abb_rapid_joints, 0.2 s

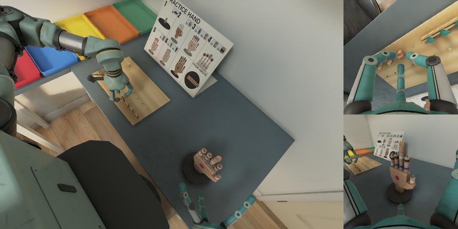R joints -26 41 -10 141 49 -13 109, 357 -145 164, 76 64 0, 56 -66 -50, 142, tips 0 -109 127, 96 55 129, -96 55 129. L joints 57 74 -73 125 -137 100 108, 352 365 59, 0 0 -100, 4 100 0, 27, tips 0 22 146, 19 -10 146, -19 -10 146. Torso joints 357. Base. Camera 199 -54 690, 38 29 -88, 75 -65 11
T_ROB_R: MoveAbsJ [-26.2,41.5,-10.1,141.0,48.7,-12.5,108.8], vmax, fine, tool0;
T_ROB_R: g_MoveTo 142.1;
T_ROB_R: Set_thumb [0.0,-109.1,127.4];
T_ROB_R: Set_index [95.6,55.3,128.6];
T_ROB_R: Set_middle [-95.6,55.3,128.6];
T_ROB_L: MoveAbsJ [57.1,73.6,-73.0,124.8,-136.6,100.1,107.6], vmax, fine, tool0;
T_ROB_L: g_MoveTo 26.9;
T_ROB_L: Set_thumb [0.0,21.7,146.2];
T_ROB_L: Set_index [18.6,-10.4,146.1];
T_ROB_L: Set_middle [-18.8,-10.3,146.3];
Set_torso [357.4];
Set_base [0.0,0.0,0.0];

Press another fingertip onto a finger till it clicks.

T_ROB_R: Set_thumb [0.0,-109.2,127.3];
T_ROB_R: Set_index [95.3,55.0,128.9];
T_ROB_R: Set_middle [-95.3,55.0,128.9];
T_ROB_L: MoveAbsJ [57.1,73.5,-73.0,124.9,-136.7,100.2,107.8], vmax, fine, tool0;
T_ROB_L: g_MoveTo 26.7;
T_ROB_L: Set_thumb [0.0,20.9,146.1];
T_ROB_L: Set_index [18.7,-10.4,146.1];
T_ROB_L: Set_middle [-18.1,-10.1,146.2];
Set_base [-0.1,0.1,0.0];
